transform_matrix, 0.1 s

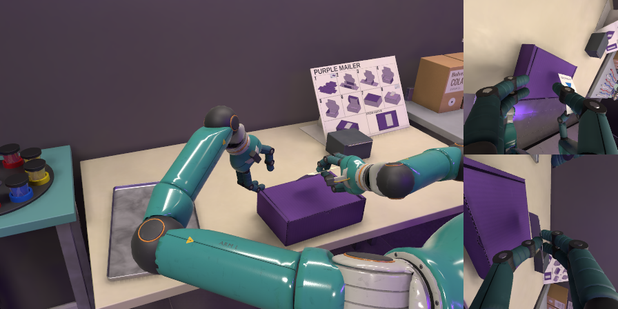R 530 4 183, 91 6 -41, 40 3 91, 0, tips 0 -5 144, 12 7 147, -12 7 146. L 580 153 177, 23 -55 -81, 31 -74 59, 36, tips 0 27 145, 12 -26 146, -12 -26 146. Base. Camera -204 537 713, 82 -31 -48, -36 -93 -1
right matrix: -0.068 0.404 0.912 0.530 0.998 0.029 0.062 0.004 -0.001 0.914 -0.405 0.183; gripper: 0.000; thumb: 0.000 -0.005 0.144; index: 0.012 0.007 0.147; middle: -0.012 0.007 0.146
left matrix: 0.922 0.314 0.225 0.580 0.386 -0.742 -0.547 0.153 -0.004 0.592 -0.806 0.177; gripper: 0.036; thumb: 0.000 0.027 0.145; index: 0.012 -0.026 0.146; middle: -0.012 -0.026 0.146
base: 0.000 0.000 0.000

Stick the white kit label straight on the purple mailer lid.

right matrix: -0.064 0.405 0.912 0.557 0.998 0.027 0.058 0.004 -0.001 0.914 -0.406 0.162; thumb: 0.000 0.008 0.138; index: 0.012 -0.006 0.140; middle: -0.012 -0.004 0.141
left matrix: 0.972 0.165 0.170 0.594 0.225 -0.866 -0.447 0.127 0.073 0.473 -0.878 0.172; gripper: 0.037; thumb: 0.000 0.028 0.145
